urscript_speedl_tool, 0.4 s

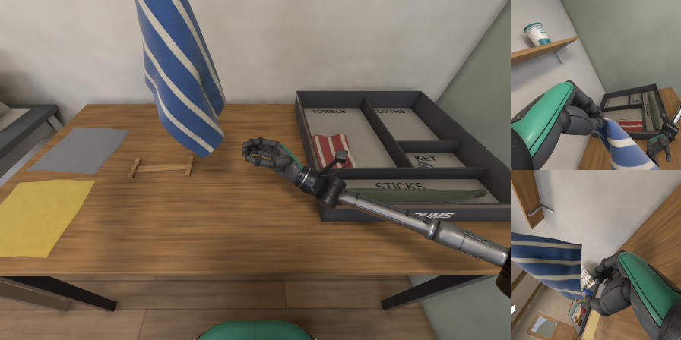R -14 341 367, -95 -27 -16, -17 1 99, 30, tips 15 24 124, 21 69 125, 4 69 125, -13 70 121, -28 72 109. L -146 -62 435, 51 86 -4, -79 46 -41, 0, tips 11 -39 125, 20 -50 126, 2 -49 126, -12 -47 122, -28 -49 109. Base. Head 0 43. Camera 534, 0 74 67, 100 0 0

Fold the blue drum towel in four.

speedl(in_tool([0.000, 0.000, 0.000, 0.00, 0.00, 0.00]), a=5) # right
rq_move(176) # right
set_thumb([0.000, 0.000, 0.000]) # right
set_index([0.000, 0.000, 0.000]) # right
set_middle([0.000, 0.000, 0.000]) # right
set_ring([0.000, 0.000, 0.000]) # right
set_little([0.000, 0.000, 0.000]) # right
speedl(in_tool([0.000, 0.000, 0.000, 0.00, 0.00, 0.00]), a=5) # left
rq_move(255) # left
set_thumb([0.000, 0.000, 0.000]) # left
set_index([0.000, 0.000, 0.000]) # left
set_middle([0.000, 0.000, 0.000]) # left
set_ring([0.000, 0.000, 0.000]) # left
set_little([0.000, 0.000, 0.000]) # left
set_base([0.000, 0.000, 0.000])
set_head([0.00, 0.00])
